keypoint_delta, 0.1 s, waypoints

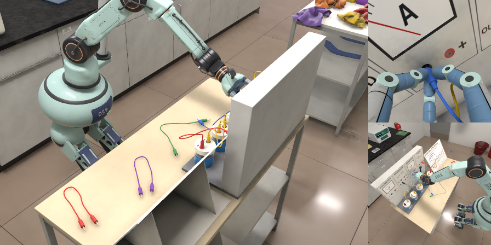R 269 766 1104, 65 32 -69, -56 81 -16, 7, tips 0 -10 144, 11 6 145, -10 6 145. Base. Camera 984, 1 61 79, 100 -2 0

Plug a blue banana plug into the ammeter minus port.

R504501496503496501498504499t500517490i476487483m524486483 B500500500
